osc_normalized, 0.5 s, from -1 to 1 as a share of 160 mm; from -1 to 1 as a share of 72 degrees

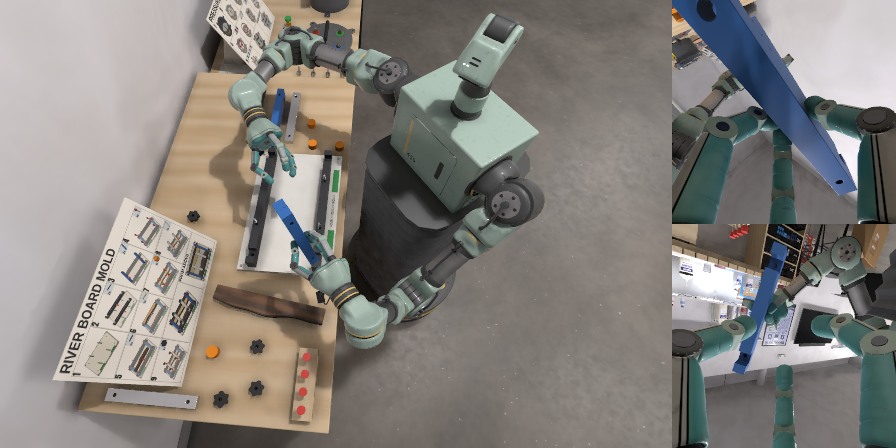R 420 -184 267, 8 96 -27, -95 16 26, 56, tips 0 -36 146, 31 18 147, -31 18 146. L 462 11 267, 1 -100 -4, 100 2 -7, 15, tips 0 28 146, 5 -7 143, -8 -6 143. Base. Camera 564 320 1002, -22 -37 -90, -84 54 -1

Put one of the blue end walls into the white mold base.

[-0.222, -0.545, -0.110, -0.224, 0.054, -0.043, 0.22, 0.000, 0.000, 0.000, 0.000, 0.000, 0.000, 0.000, 0.000, 0.000, 0.030, -0.054, -0.050, 0.150, 0.067, 0.068, 1.00, 0.000, -0.013, -0.010, -0.024, 0.018, -0.024, 0.026, 0.018, -0.023, 0.000, 0.000, 0.000]
